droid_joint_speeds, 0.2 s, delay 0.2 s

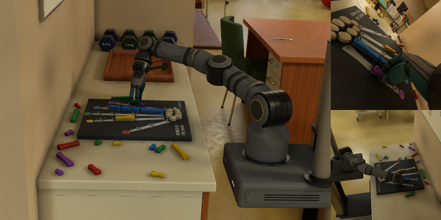R joints -112 -77 -103 35 -32 99 -96, 465 -307 31, 3 6 -100, 38 92 7, 10, tips 13 26 105, 19 48 106, 3 50 105. Torso joints 511. Base. Camera 466 1422 658, -6 -93 -35, -100 5 4

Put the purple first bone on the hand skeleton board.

[-0.01, 0.06, -0.23, 0.02, 0.21, -0.05, -0.07, 1.00, 0.000, 0.000, 0.000, 0.000, 0.000, 0.000, 0.000, 0.000, 0.000, 0.009, 0.000, 0.000, 0.00]
